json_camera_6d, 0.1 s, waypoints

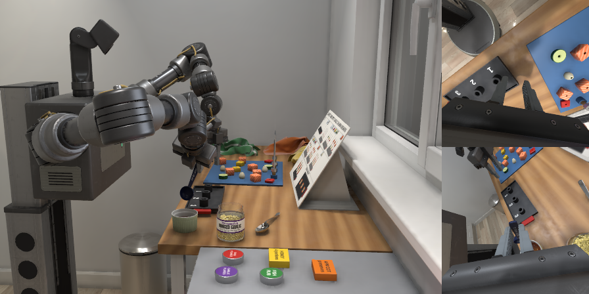R -70 56 1330, 0 50 86, 89 39 -23, 15. L -31 56 1680, 0 98 21, 78 -13 61, 32. Base. Camera 511, 0 -98 -21
{"right": {"position": [-0.070, 0.056, 1.330], "rotation": [0.450, -0.773, 0.447, 0.893, 0.388, -0.228], "gripper": 0.015}, "left": {"position": [-0.031, 0.056, 1.680], "rotation": [-0.624, -0.163, 0.764, 0.781, -0.134, 0.609], "gripper": 0.032}, "base": [0.000, 0.000, 0.000]}

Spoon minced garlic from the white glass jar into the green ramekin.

{"right": {"position": [-0.017, 0.072, 1.386], "rotation": [0.899, -0.331, 0.287, 0.431, 0.785, -0.445], "gripper": 0.000}, "left": {"position": [-0.032, 0.056, 1.679], "rotation": [-0.619, -0.159, 0.769, 0.785, -0.131, 0.605], "gripper": 0.032}, "base": [0.000, 0.000, 0.000]}
